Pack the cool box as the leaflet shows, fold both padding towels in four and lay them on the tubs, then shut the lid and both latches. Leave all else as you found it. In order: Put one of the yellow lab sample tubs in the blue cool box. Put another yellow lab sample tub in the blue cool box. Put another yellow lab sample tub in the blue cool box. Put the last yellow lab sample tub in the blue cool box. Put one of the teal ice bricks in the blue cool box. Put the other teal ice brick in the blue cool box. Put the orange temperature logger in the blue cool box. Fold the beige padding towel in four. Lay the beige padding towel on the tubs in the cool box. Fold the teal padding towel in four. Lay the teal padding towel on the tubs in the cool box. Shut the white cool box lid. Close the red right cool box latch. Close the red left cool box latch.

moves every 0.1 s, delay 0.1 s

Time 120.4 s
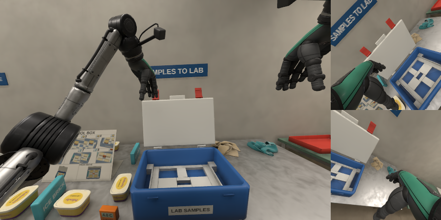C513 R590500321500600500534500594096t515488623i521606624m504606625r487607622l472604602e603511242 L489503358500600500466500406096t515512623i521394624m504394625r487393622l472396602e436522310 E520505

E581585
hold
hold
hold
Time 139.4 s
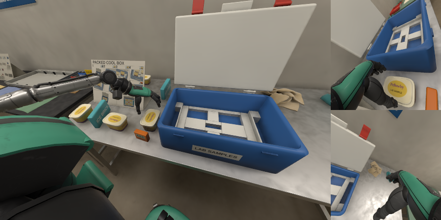C542 R613489298500600500557500582096t515488623i521606624m504606625r487607622l472604602e605500218 L472586354509600502406509466089t515505624i521401625m504401625r487400621l472401605e386531287 E535535

L499498498501518498500
L499498498501518498500
L499499498500518499500
L498499499500518499500
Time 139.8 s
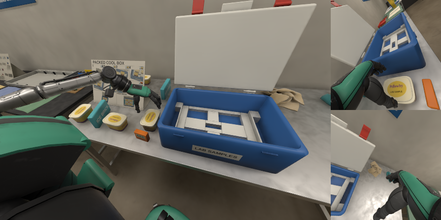C542 R613489298500600500557500582096t515488623i521606624m504606625r487607622l472604602e605500218 L472586353512599500401512491090t515505624i521400625m504401625r487400621l472400605e388533291 E535535

L498499500500518499500
L499500500500517499500
L500500499500514499500
L499500499500510499500
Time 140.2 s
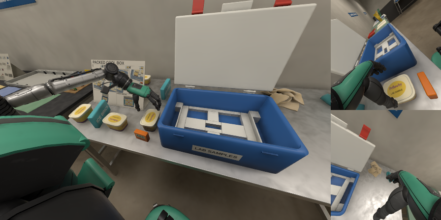C542 R613489298500600500557500582096t515488623i521606624m504606625r487607622l472604602e605500218 L472586353513599497402514516090t515505624i521400625m504401625r487400621l472400605e391534296 E535535

L499500499500506500500
L500500499500502500500
hold
hold
L500504501t500503500i500497500m500497500r500497500l500498499
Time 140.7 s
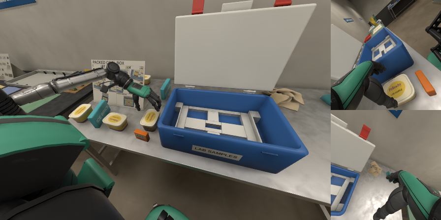C542 R613489298500600500557500582096t515488623i521606624m504606625r487607622l472604602e605500218 L471586353514599497404514523090t515505624i521400625m504401625r487400621l472400605e392534298 E535535

L500510501500501501500t500506499i500495499m500494500r500494500l500496498
L500516501
L500519501
L499520501500501500500
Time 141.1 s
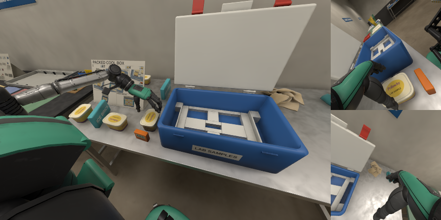C542 R613489298500600500557500582096t515488623i521606624m504606625r487607622l472604602e605500218 L472589353513599496404514524096t515510624i521397625m504396626r487395622l472397603e393534299 E535535

L499519500
L499520499
L500520499
L500517500501500500500
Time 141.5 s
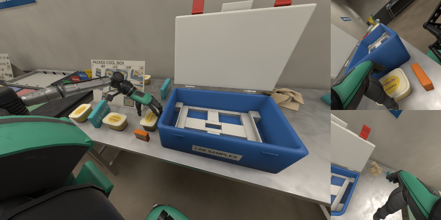C542 R613489298500600500557500582096t515488623i521606624m504606625r487607622l472604602e605500218 L471598353513599496404514525096t515511623i521398625m504395625r487394622l472397603e394535300 E535535

L500512501
L500507500
L500502500
Li501496499
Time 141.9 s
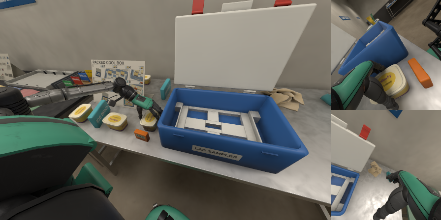C542 R613489298500600500557500582096t515488623i521606624m504606625r487607622l472604602e605500218 L471603353513599497404513525096t515511623i521398625m504395625r487394622l472397603e394535301 E535535

hold
Lt500498501i501500500m500502500r500503500l500502501
Lt500493501i500509501m500508500r500509500l500506503
L500499500t500488501i500514501m500512500r500512500l500508504
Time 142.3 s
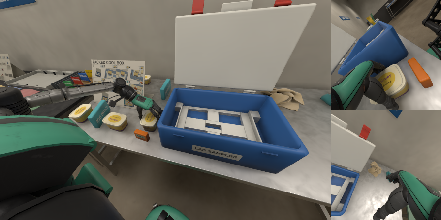C542 R613489298500600500557500582096t515488623i521606624m504606625r487607622l472604602e605500218 L471603353513599497404513525096t515511623i522395625m504395625r487395622l472397603e394535301 E535535

Lt500487501i500512500m500512500r500512500
Lt500498501i500499500m500499500r500501500
Lt500488503i499503501m500498500r500502500
Lt499483502i499508502m500501500r500504501
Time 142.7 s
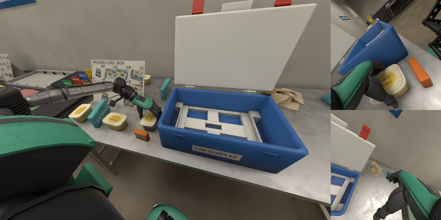C542 R613489298500600500557500582096t515488623i521606624m504606625r487607622l472604602e605500218 L471603353513599497404513525084t516504625i521405625m504406626r487404621l472405607e394535301 E535535

Lt500474503i499513502m500505500
Lt501478502
Lt501478500i500516501m500506500l500502501
Lt500478500
